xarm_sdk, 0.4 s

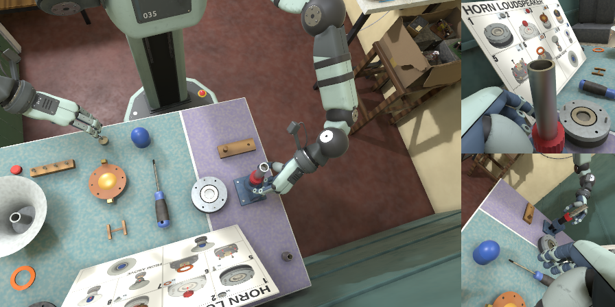R 336 -282 199, 0 0 -100, 48 88 0, 81, tips 13 -10 103, 18 89 104, 3 89 105, -11 90 102. L 594 82 124, -43 -51 -75, -77 64 0, 33, tips 12 -8 104, 13 -71 105, 6 -36 62, -8 -34 55. Base. Camera 713 -120 807, -28 22 -93, 38 92 10
right.set_servo_cartesian([336.1, -281.9, 199.3, -179.9, 0.2, 151.6])
right.set_gripper_position(850)
right.move_thumb(12.5, -10.3, 103.3)
right.move_index(17.7, 89.0, 104.3)
right.move_middle(3.3, 89.5, 105.3)
right.move_ring(-10.5, 89.9, 102.2)
left.set_servo_cartesian([594.1, 81.9, 124.3, -179.9, -41.7, -130.0])
left.set_gripper_position(347)
left.move_thumb(12.3, -7.8, 104.5)
left.move_index(12.8, -70.5, 105.3)
left.move_middle(5.6, -36.1, 62.2)
left.move_ring(-8.1, -33.9, 55.0)
base.move(0.0, 0.0, 0.0)

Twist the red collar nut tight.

right.set_servo_cartesian([336.0, -281.9, 199.3, -179.9, 0.1, 151.6])
left.set_servo_cartesian([593.9, 83.5, 124.8, -180.1, -41.9, -113.2])
left.set_gripper_position(346)
left.move_thumb(12.3, -8.1, 104.5)
left.move_index(12.8, -70.7, 105.3)
left.move_middle(5.6, -36.2, 61.5)
left.move_ring(-8.1, -33.9, 54.2)
base.move(-0.2, 0.1, 0.0)
